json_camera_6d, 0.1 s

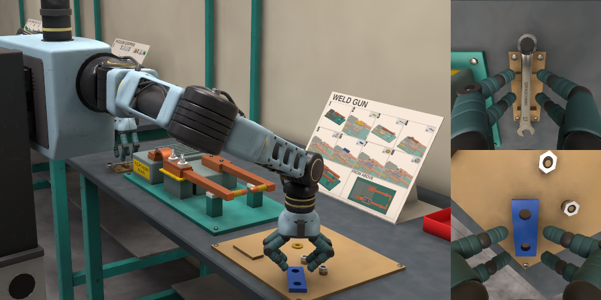R 147 245 1288, -1 96 27, 100 2 -4, 37, tips 19 -27 111, 19 27 111, -19 27 111, -19 -27 111. L -322 13 2026, -1 96 27, -54 -23 81, 27, tips 19 22 131, 19 -22 131, -19 -22 131, -19 22 131. Base. Camera 611, 1 -96 -27
{"right": {"position": [0.147, 0.245, 1.288], "rotation": [0.041, -0.272, 0.961, 0.999, 0.020, -0.037], "gripper": 0.037, "thumb": [0.019, -0.027, 0.111], "index": [0.019, 0.027, 0.111], "middle": [-0.019, 0.027, 0.111], "ring": [-0.019, -0.027, 0.111]}, "left": {"position": [-0.322, 0.013, 2.026], "rotation": [-0.843, 0.139, -0.520, -0.539, -0.233, 0.810], "gripper": 0.027, "thumb": [0.019, 0.022, 0.131], "index": [0.019, -0.022, 0.131], "middle": [-0.019, -0.022, 0.131], "ring": [-0.019, 0.022, 0.131]}, "base": [0.000, 0.000, 0.000]}

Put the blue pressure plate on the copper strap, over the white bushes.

{"right": {"position": [0.146, 0.256, 1.289], "rotation": [0.041, -0.274, 0.961, 0.999, 0.014, -0.038], "gripper": 0.037, "thumb": [0.019, -0.027, 0.111], "index": [0.019, 0.027, 0.111], "middle": [-0.019, 0.027, 0.111], "ring": [-0.019, -0.027, 0.111]}, "left": {"position": [-0.323, 0.013, 2.026], "rotation": [-0.842, 0.140, -0.520, -0.539, -0.232, 0.810], "gripper": 0.027, "thumb": [0.019, 0.022, 0.131], "index": [0.019, -0.022, 0.131], "middle": [-0.019, -0.022, 0.131], "ring": [-0.019, 0.022, 0.132]}, "base": [0.000, 0.000, 0.000]}
